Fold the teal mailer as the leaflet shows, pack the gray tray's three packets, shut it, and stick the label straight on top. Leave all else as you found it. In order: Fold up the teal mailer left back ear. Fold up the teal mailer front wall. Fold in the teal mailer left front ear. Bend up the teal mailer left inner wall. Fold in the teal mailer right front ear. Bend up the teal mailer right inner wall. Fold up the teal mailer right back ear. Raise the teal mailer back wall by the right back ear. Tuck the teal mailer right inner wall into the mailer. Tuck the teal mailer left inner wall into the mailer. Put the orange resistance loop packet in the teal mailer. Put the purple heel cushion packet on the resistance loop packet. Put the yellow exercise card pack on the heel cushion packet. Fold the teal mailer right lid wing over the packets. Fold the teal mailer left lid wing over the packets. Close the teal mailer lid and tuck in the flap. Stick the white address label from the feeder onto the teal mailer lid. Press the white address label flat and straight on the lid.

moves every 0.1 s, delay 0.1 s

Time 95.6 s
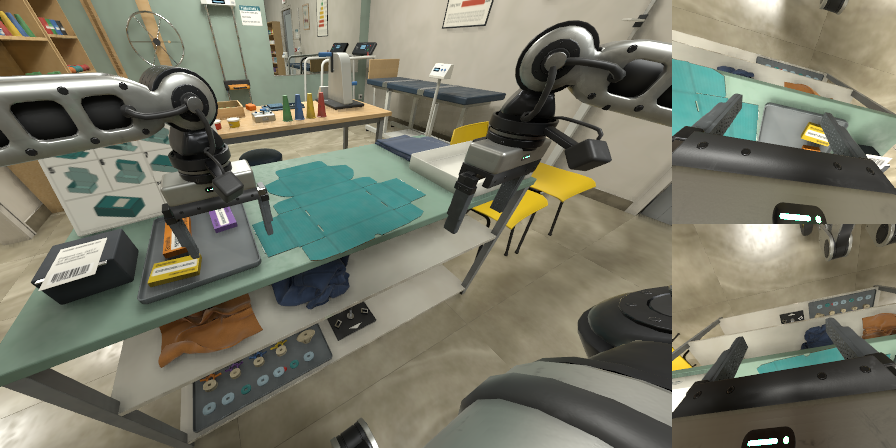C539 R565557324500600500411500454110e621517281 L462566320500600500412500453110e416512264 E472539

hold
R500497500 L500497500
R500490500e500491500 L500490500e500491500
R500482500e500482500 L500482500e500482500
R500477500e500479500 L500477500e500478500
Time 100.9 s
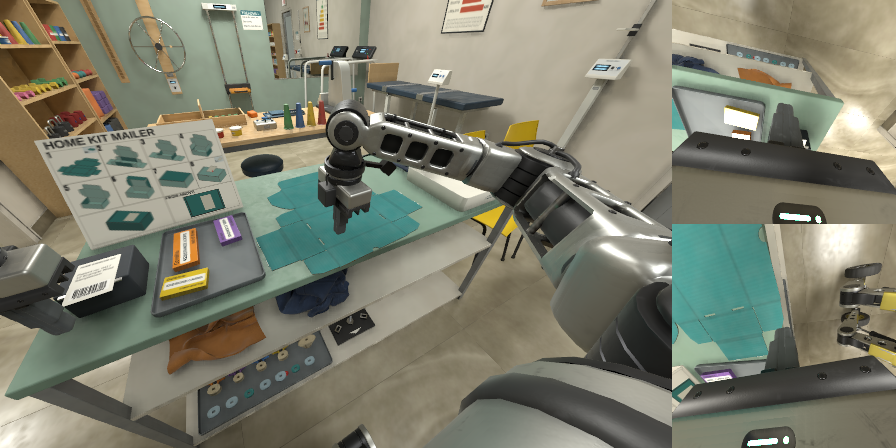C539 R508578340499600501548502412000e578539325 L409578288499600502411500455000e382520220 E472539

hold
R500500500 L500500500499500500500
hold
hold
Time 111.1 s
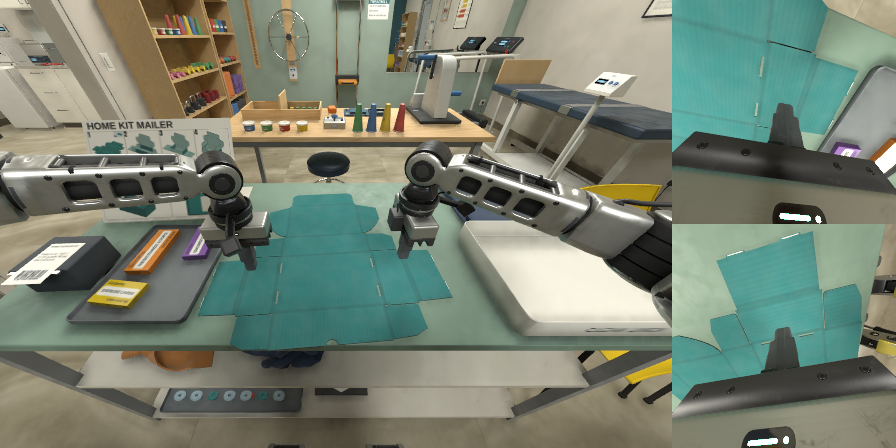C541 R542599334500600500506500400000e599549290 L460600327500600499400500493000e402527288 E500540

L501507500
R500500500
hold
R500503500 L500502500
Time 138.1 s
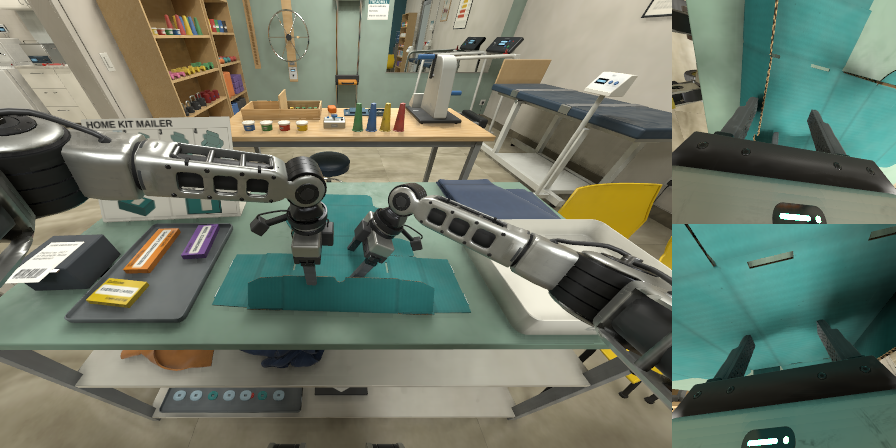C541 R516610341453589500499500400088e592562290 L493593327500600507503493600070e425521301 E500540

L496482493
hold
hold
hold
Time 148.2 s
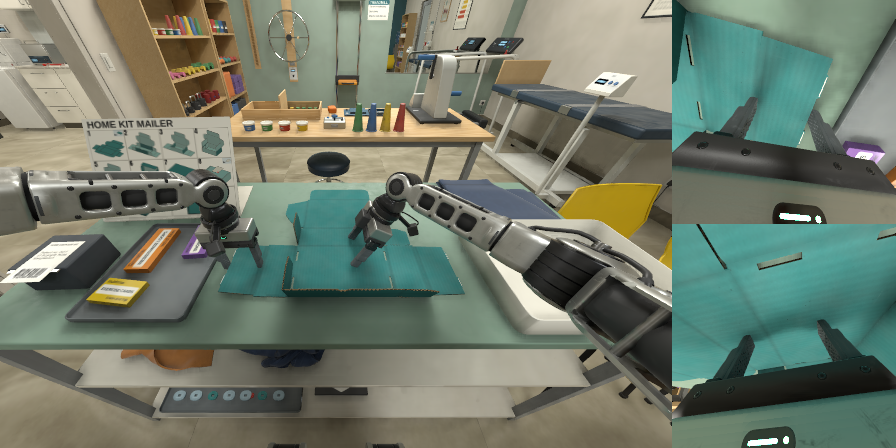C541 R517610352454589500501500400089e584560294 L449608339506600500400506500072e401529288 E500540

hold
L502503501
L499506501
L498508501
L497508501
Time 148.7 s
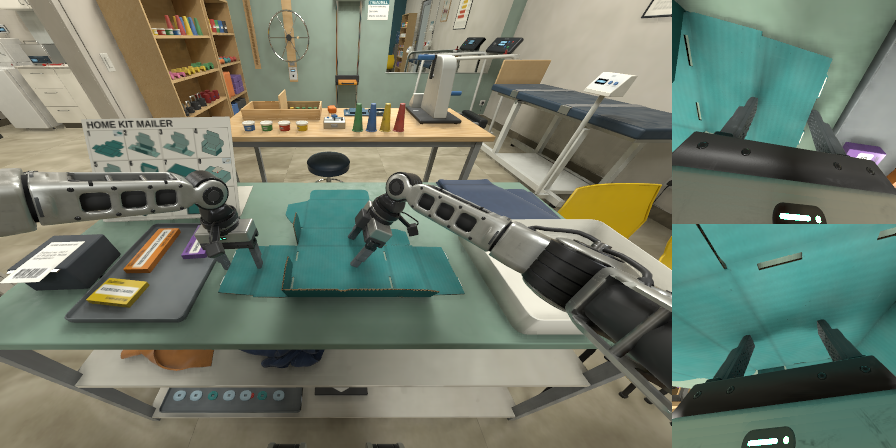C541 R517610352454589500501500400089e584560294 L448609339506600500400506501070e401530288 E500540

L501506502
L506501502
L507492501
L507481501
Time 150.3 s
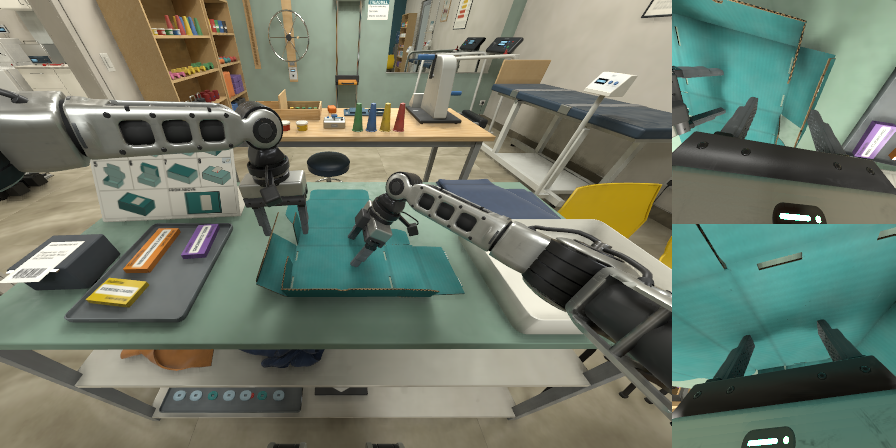C541 R517609352453589500501500400089e584560294 L481579339506600500400506501056e419515297 E500540

L480485501
L492496501
L499501502
hold
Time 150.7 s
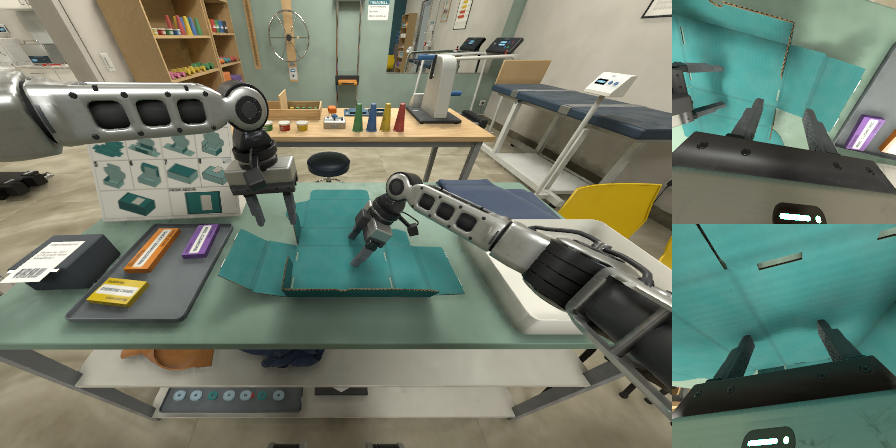C541 R517609352454589500501500400089e584560294 L475573339507600500400507501056e415514295 E500540

hold
hold
R501494500 L506505501500513501500
R501472499500501498487e506485504 L513508501501525502500
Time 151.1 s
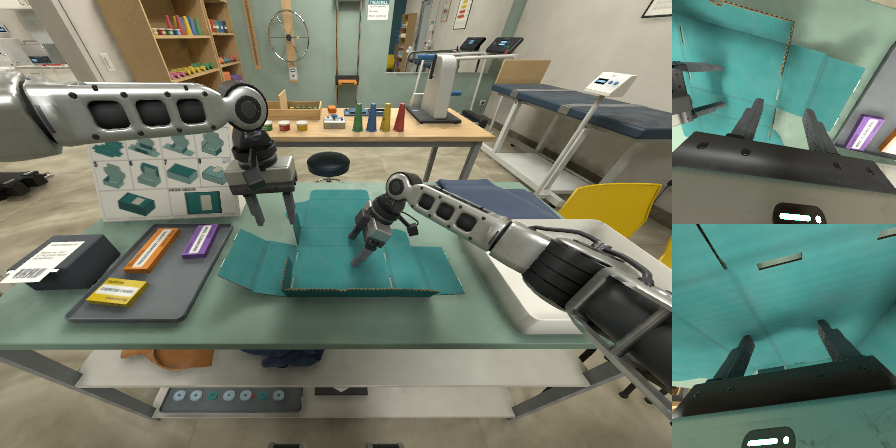C541 R517609352455589499501499400088e584560294 L476574339507600500401506508056e416514295 E500540

R501453498e510477505 L516508500501529502500
R505451491501500498500 L515507500501529502500
R513467477501500495500 L515509501501530502500
R521483464500501491500 L516509500501530501500e513503506
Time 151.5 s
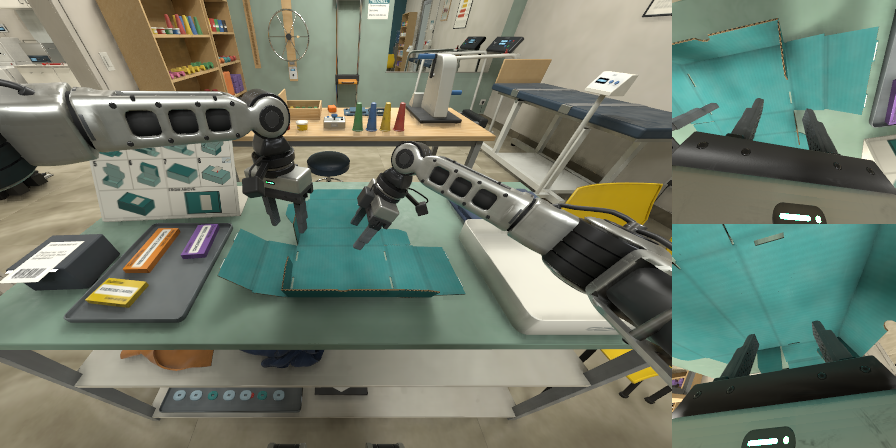C541 R520590347458591501500501400076e591552294 L483578339503600499414503551056e422517298 E500540

R526493457500501490500 L516510499501529501500e514502506
R526496455501500489500 L515512500501529502540
R526499454500500489500 L515515500501529502540
R527499454500500489500 L515517500501529501537
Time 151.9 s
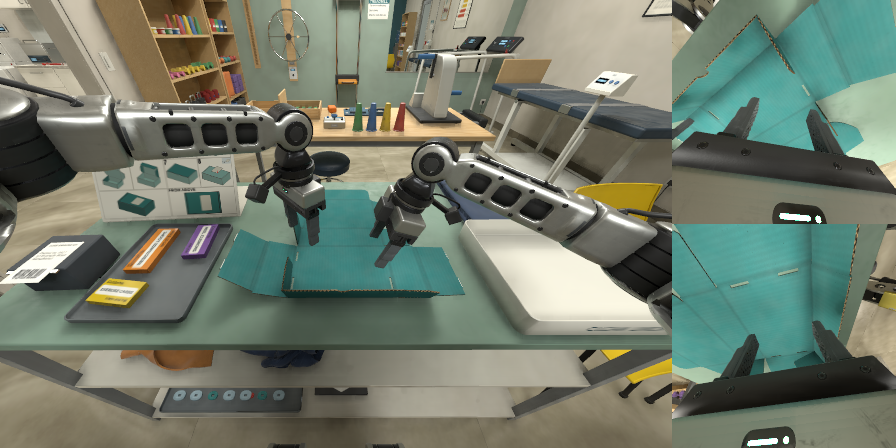C541 R530588328473596502499502400076e604549287 L490583338500600499444501583096e428519301 E500540

R527499453500500489500 L515522500501529500500
R527498453500500489500 L516527499501529500500
R526498454500500489500 L516534499500529500500e515518505
R526500456500500489500 L514540499500526500500e515518504
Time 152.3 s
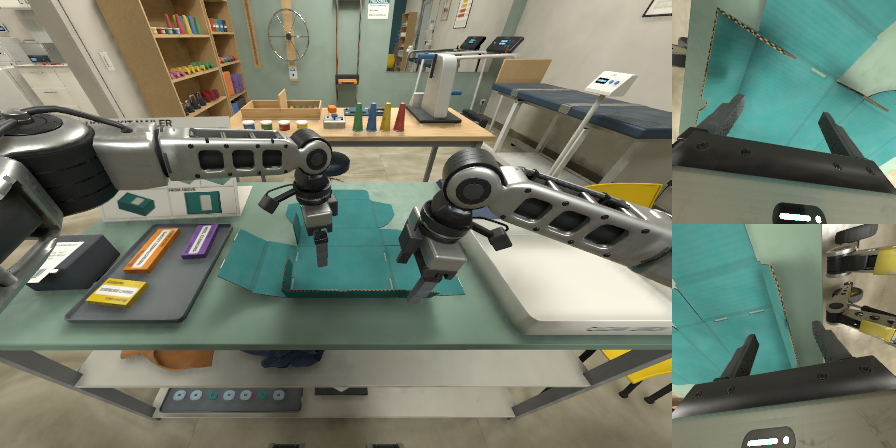C541 R541587307489599504499504400076e613547279 L496595338500600500485500599104e435526303 E500540

R525510462500500490500 L509543499500517500500
R523522470499500492500 L504542499500507500500
R518536484499500495500e512507482 L501533500
R512543496 L500522500
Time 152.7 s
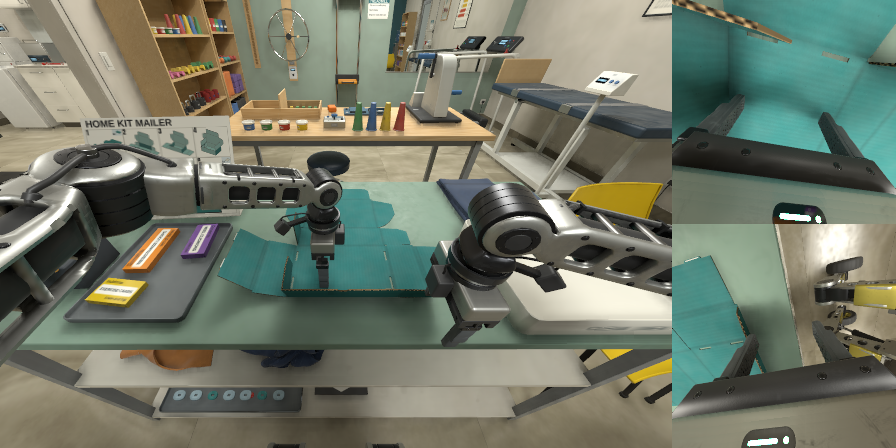C541 R551596295500600504499504400076e619548272 L499611338500600500501500600103e439535304 E500540

R507529501 L499514500500500500500
R503511502
L499514499
hold
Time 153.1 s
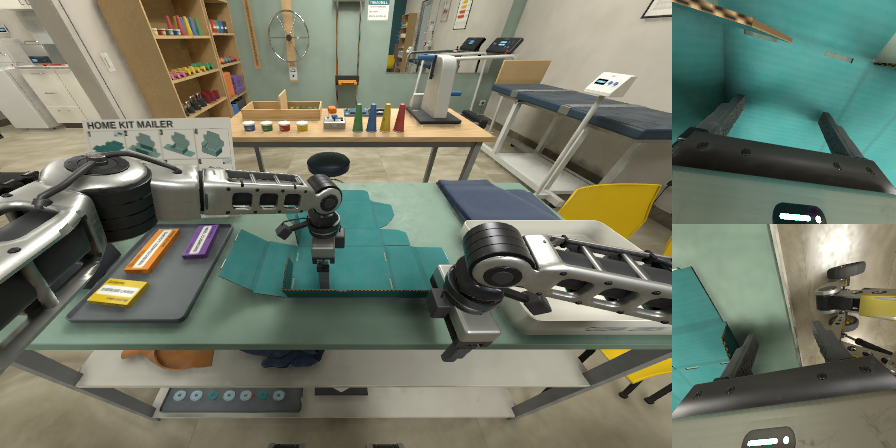C541 R553604295501600504499504400076e620550270 L499611339500600500501500600104e439535305 E500540

hold
hold
R499500502
R499500503
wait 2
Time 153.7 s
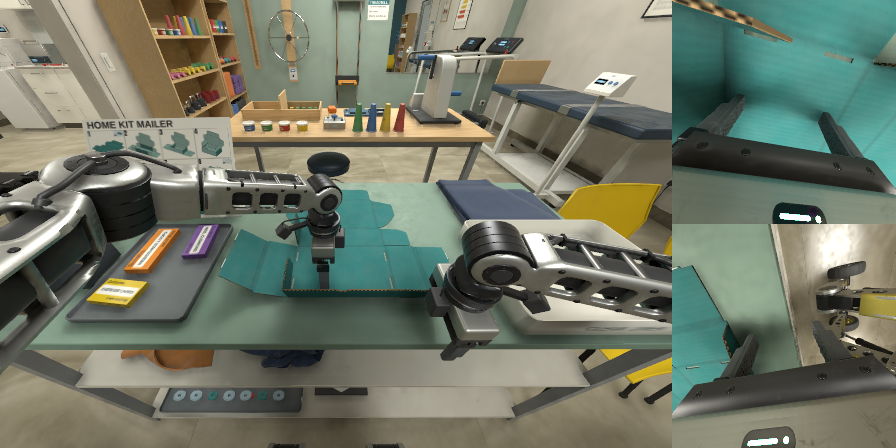C541 R552603296501600504499504400076e620550270 L499611339500600500501500600104e439535305 E500540

hold
R501501517
R501500533
R499497538
R497494535
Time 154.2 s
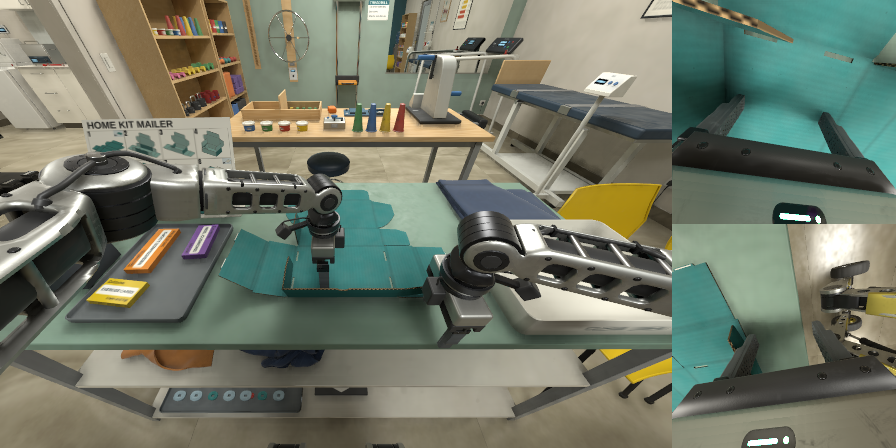C541 R553603304501600503500503400075e617550274 L499611339500600500501500600104e439535305 E500540

R488492532
R478492527
R470493517
R468495509501501500485
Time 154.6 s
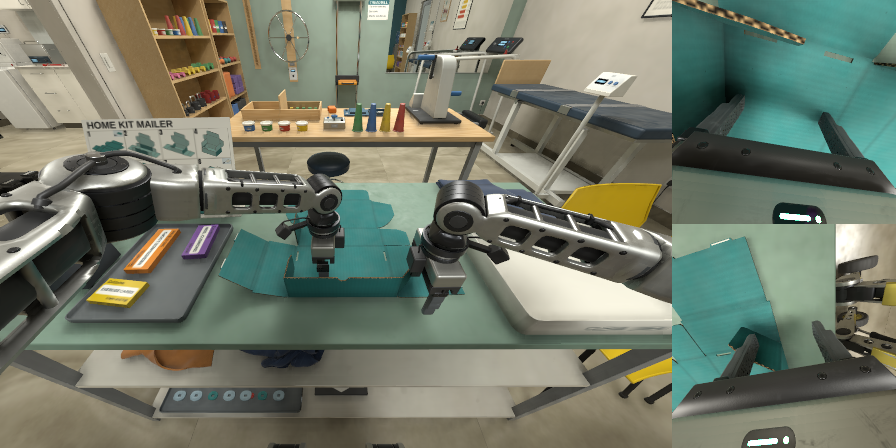C541 R546600317500600503499503400075e608551283 L499611339500600500501500600104e439535305 E500540

R471500507
R475505507500500501466
R478508508
R481509508500500500473
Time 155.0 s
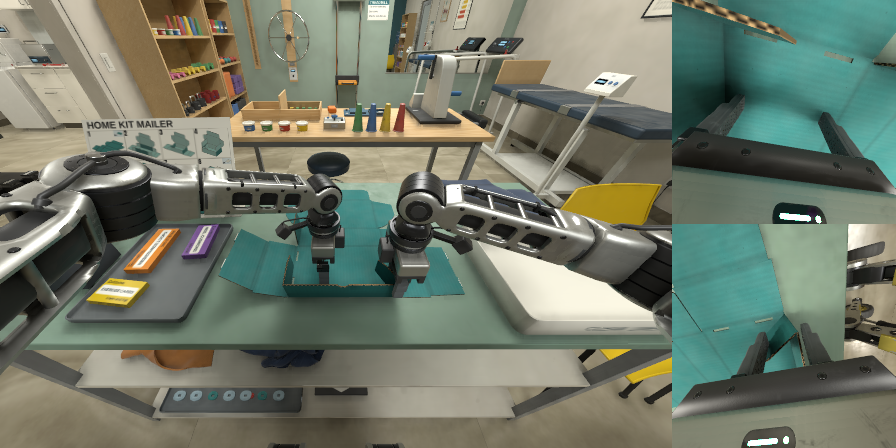C541 R534600319500600504499504400037e599553290 L499611339500600500501500600104e439535305 E500540

R482508502500500500500e485500509
R483507496e489501506
R486505495500499501495
R493503498500499501489
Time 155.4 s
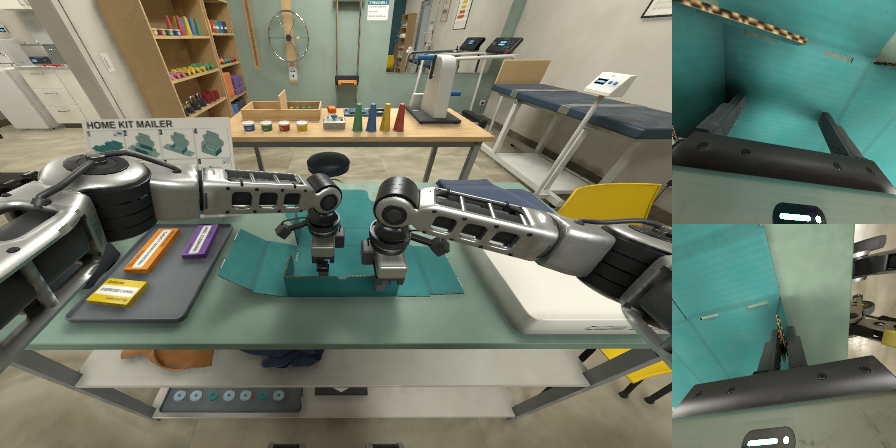C541 R528602319502600504498504400010e594553293 L499611339500600500501500600103e439535305 E500540

hold
hold
hold
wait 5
R493503499499499502514
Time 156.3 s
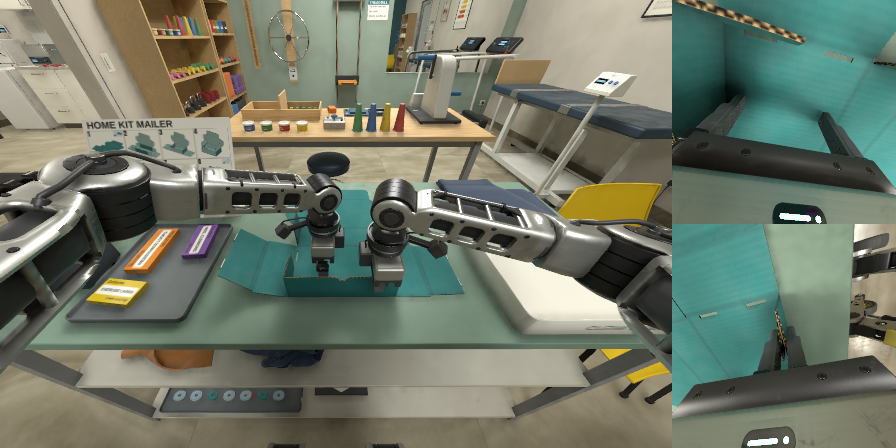C541 R528602319502600505498505400010e594553293 L499611339500600500501500600103e439535305 E500540

R493501502499499502510
R495493503
R501480502499500500500
R501472500
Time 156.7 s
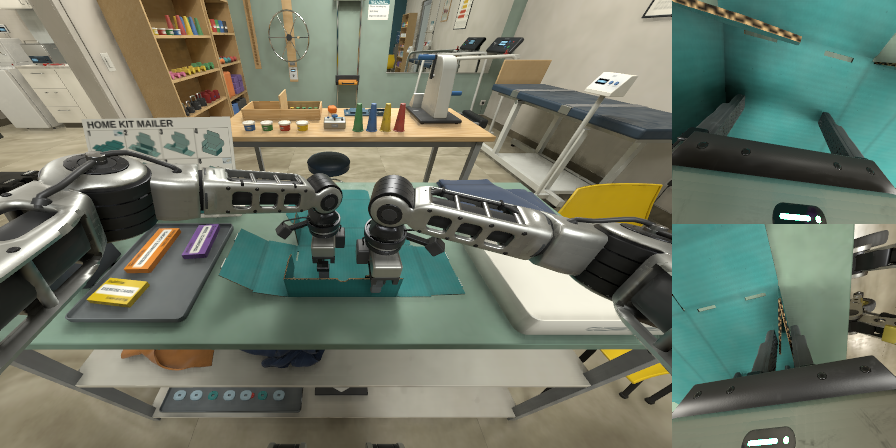C541 R526598319500600504499504400020e593551293 L499611339500600500501500600103e439535305 E500540

R501469500
R500476501
R500490501
hold
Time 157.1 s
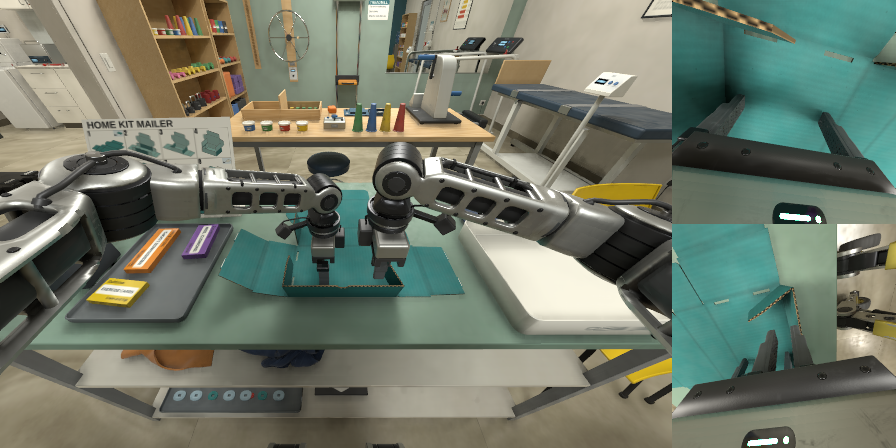C541 R526588319500600504499504400020e593547295 L499611339500600500501500600103e439535305 E500540

hold
hold
hold
R501503501
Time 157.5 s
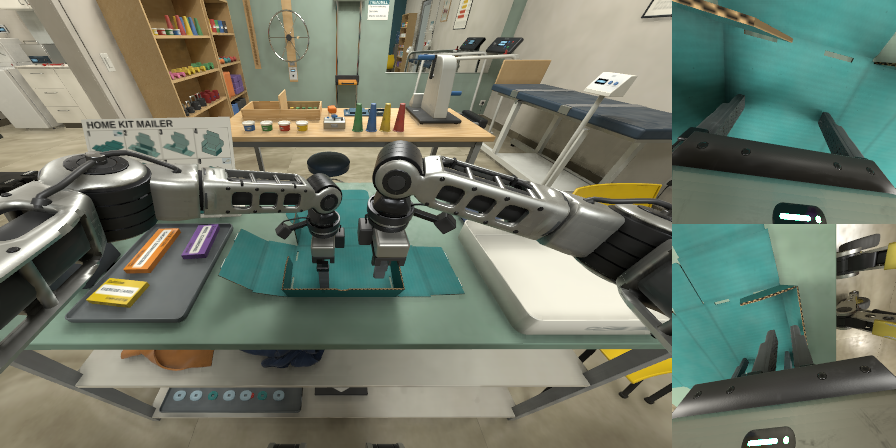C541 R526588319500600504499504400020e593547295 L499611339500600500501500600103e439535305 E500540

hold
hold
hold
R510494500502512501500
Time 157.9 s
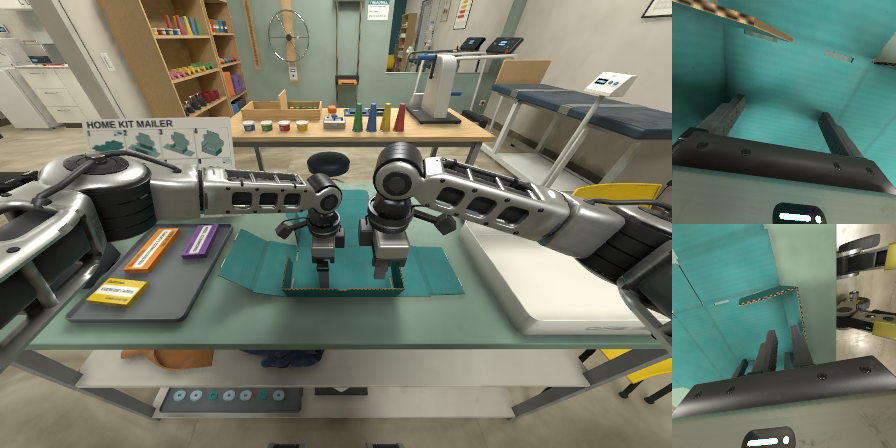C541 R526589319500600504499504400020e593547295 L499611339500600500501500600103e439535305 E500540

R520488500504524502540
R525489502503528502540
R526494505501529502539
R528500510500529502500
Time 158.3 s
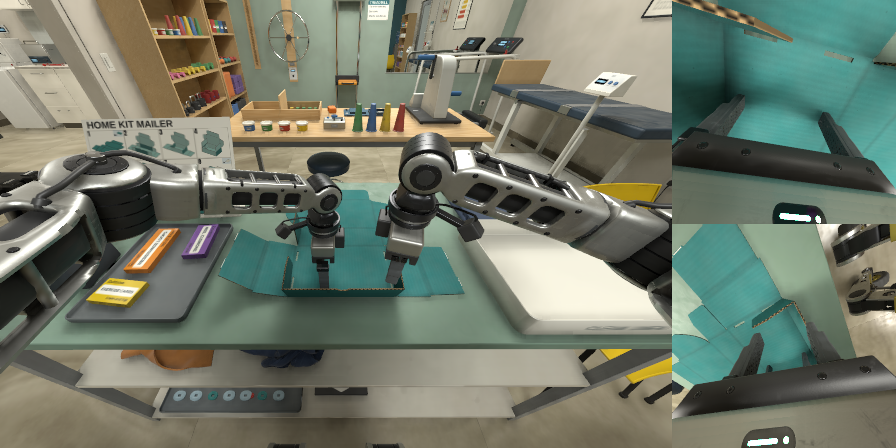C541 R536584319500600508460508409070e602546290 L499611339500600500501500600103e439535305 E500540

R530504514498528502500
R531507517497528502500
R531509518497529503500
R531509518497529503500
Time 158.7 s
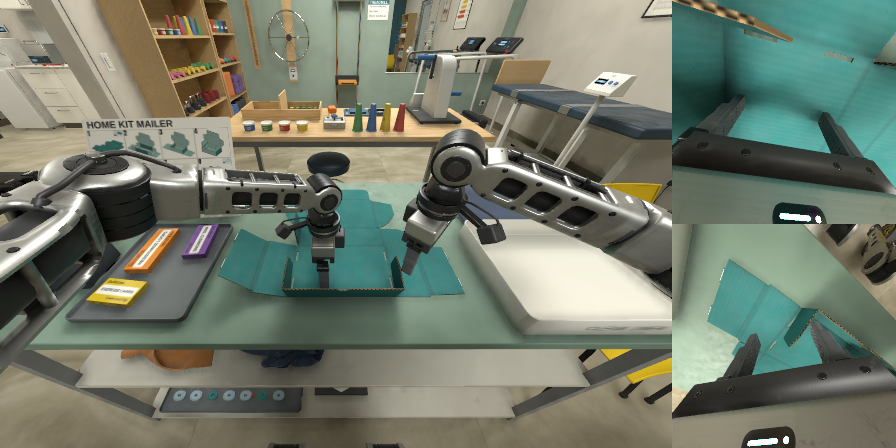C541 R550586325499600506425503434070e609547284 L499611339500600500501500600103e439535305 E500540

R531509519497528503500
R530510519496528503500e510498491
R530510519496528503500
R530513519497528502500
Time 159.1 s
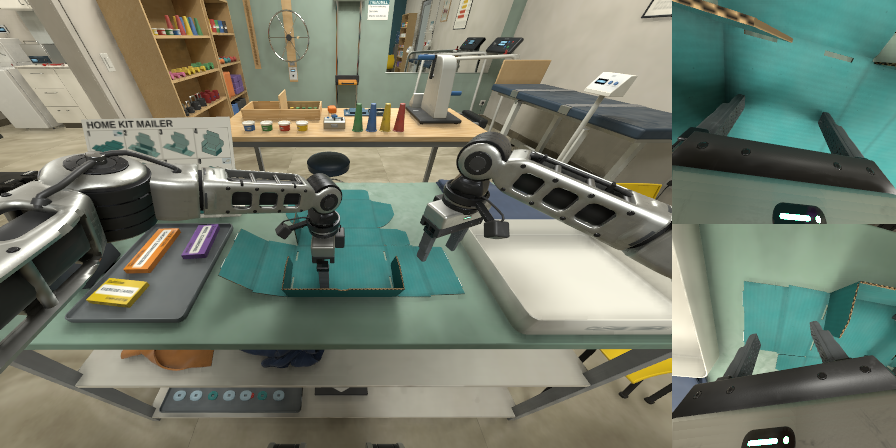C541 R563590333495600501404496472070e613547280 L499611339500600500501500600103e439535305 E500540

R529520517497526502500
R519534512498519502500
R509543507499510501500
R503531504
